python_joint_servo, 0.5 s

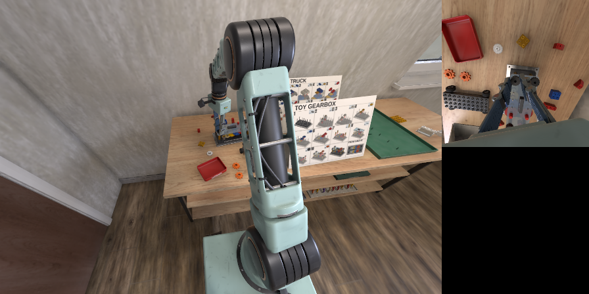R joints -9 33 -6 87 4 60 64, 572 52 101, 0 0 -100, 88 47 0, 23. Torso joints 230. Base. Head -8 48. Camera -2 124 605, 66 -9 -74, -14 -99 0
arm.servo_j([-0.163, 0.583, -0.099, 1.514, 0.067, 1.052, 1.124])
arm.gripper.move(0.023)
torso.move(0.230)
base.move(0.000, 0.000, 0.000)
head.move(-0.138, 0.836)

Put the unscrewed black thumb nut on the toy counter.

arm.servo_j([-0.019, 0.584, 0.110, 1.510, -0.069, 1.056, 0.239])
arm.gripper.move(0.010)
head.move(-0.136, 0.834)
